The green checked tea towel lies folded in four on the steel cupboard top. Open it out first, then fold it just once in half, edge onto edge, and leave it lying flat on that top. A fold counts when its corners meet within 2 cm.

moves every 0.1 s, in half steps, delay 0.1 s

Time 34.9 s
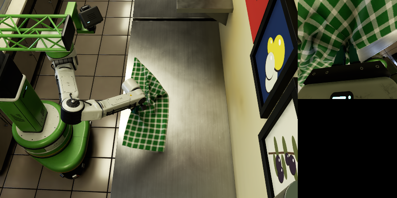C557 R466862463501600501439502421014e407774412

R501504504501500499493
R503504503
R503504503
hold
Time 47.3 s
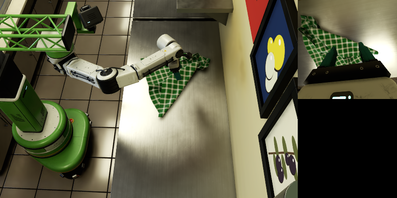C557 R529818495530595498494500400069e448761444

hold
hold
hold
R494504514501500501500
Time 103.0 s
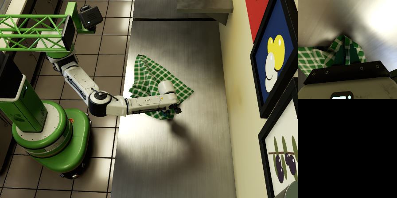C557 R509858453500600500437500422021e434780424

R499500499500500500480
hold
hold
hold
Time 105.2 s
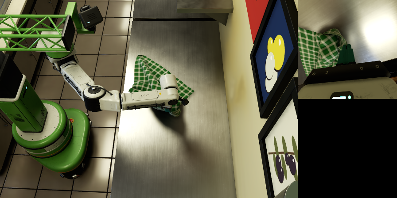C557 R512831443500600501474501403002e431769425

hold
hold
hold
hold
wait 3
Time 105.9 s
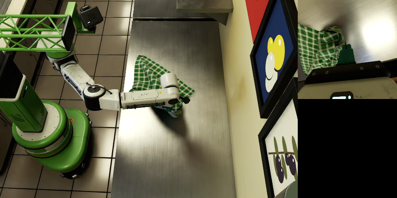C557 R512829443500600501476501403002e431769425

R501482499500496500500
R503458497500490500500
R506428497499482499500
R509406497499476499500
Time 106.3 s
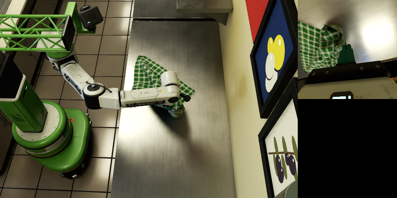C557 R513821443500600500483500401002e432765426

R509392497500474500500
R509390495499474501500
R513392493499472499500
R520398489496470496500
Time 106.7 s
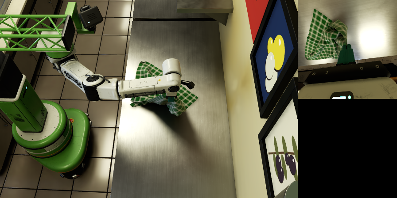C557 R515799442501600500502500400002e434756433

R535414476491468487500
R551432461487464477500
R563460450481464471500
R568488444478466471500
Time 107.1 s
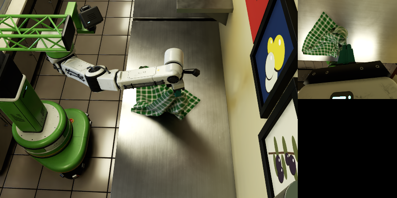C557 R525784435516599493526489404002e437752438

R563528447481474477500
R554562450486484483500
R548582455489488488500
R545592455489490491500
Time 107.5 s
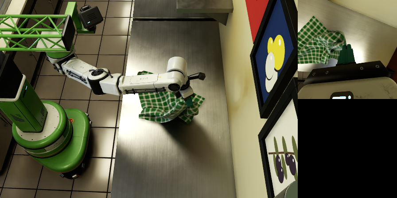C557 R537794424529595486538476411002e440759436

R544596456490490493500
R543596458492492491500
R539600463492492491500
R535604467490494490500
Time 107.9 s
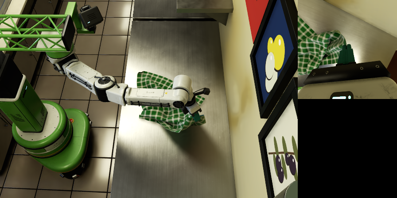C557 R546814416535592483542468415002e444771435

R531606471490496490500
R528604474492496488500
R526602475493496490500
R525596477492496491500
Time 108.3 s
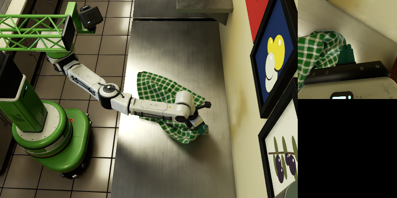C557 R552836410542588479542460418002e446783434

R520584484493498493500
R515570489496500493500
R510560490496500493500
R512554492497500494500
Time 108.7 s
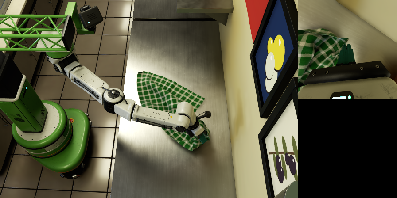C557 R556851407546585476541455420002e448793435

R509542495499500496500
R506528497
R501514499499500499500
R500504500
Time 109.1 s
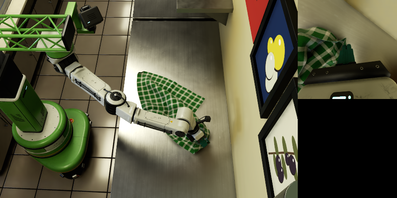C557 R557858406548584476540454421002e449797436

hold
hold
hold
R500498500500500500522
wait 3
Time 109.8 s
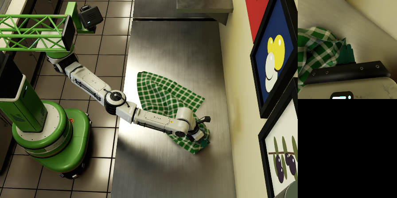C557 R557858406548584476540454421002e449797436

hold
hold
hold
hold
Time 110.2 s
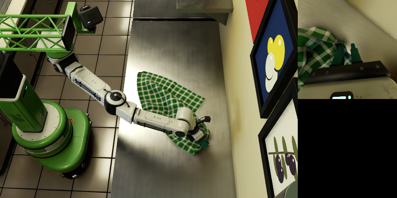C557 R557858406548584475540454421024e449797436

hold
hold
R497484503
R491466505501504499505
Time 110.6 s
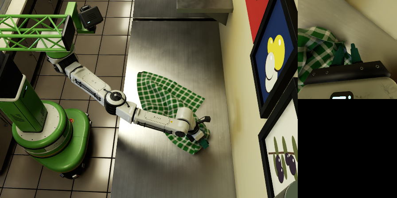C557 R557857406548584475540454421024e448797435

R483446514508514500500
R474438525518526502518
R469440540531546501500
R461450550538562503530
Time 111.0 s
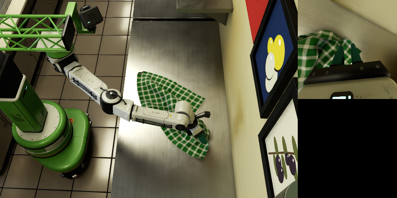C557 R552845411543587477523465409033e445787432

R460456557542572504500
R458458558542576507524
R460460557538576508500
R463462554532572508510
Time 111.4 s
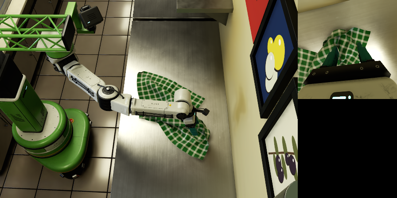C557 R544836422529594484473492404066e444779432

R472470543524558508500
R481480529515540508500
R490490515508520506500
hold
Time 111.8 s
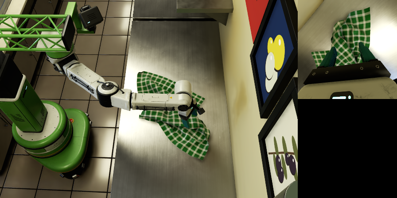C557 R539832429520597488445501417070e445776434

hold
hold
R506502519499494499500
R516502540497486500500
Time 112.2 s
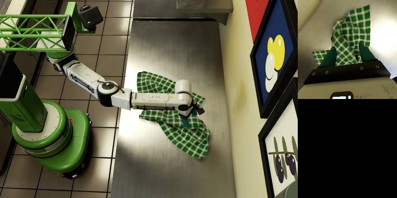C557 R539832430520597488446501416070e445776434

R526504569494474503500
R535508590493466504500
R540512602493462504500
R542518603496462504489
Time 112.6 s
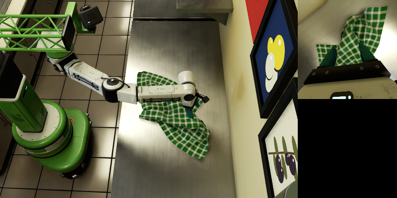C557 R546834448521597489466496406070e452777442

R540528599499460501500
R539540598501456499477
R538546593504456496500
R535546588506458495472
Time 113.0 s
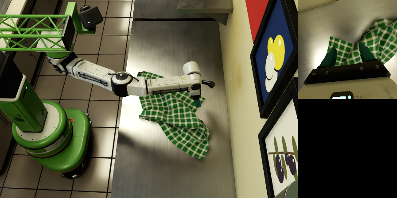C557 R554842468523597496496497400062e460783453

R527538567506468495500
R520526547504478496500
R511512523503488497500
hold
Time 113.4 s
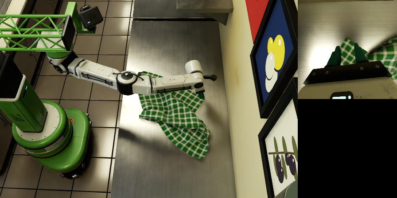C557 R559848479526597503514500401042e463788458

hold
hold
R501522501
R504546502
